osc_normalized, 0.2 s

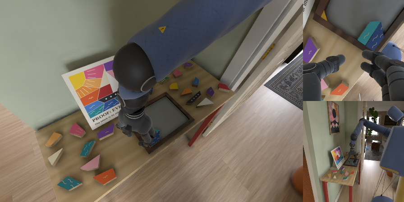R 542 177 87, 1 -1 -100, -62 -78 0, 36, tips 0 -30 176, 15 28 178, -15 28 178. Base. Camera 308 216 629, 57 -21 -80, -26 -96 7

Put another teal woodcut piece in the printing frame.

[-0.059, 0.138, 0.003, -0.003, 0.002, 0.224, 0.53, 0.000, 0.000, 0.000, 0.000, 0.000, 0.000, 0.000, 0.000, 0.000, 0.000, 0.000, 0.000]
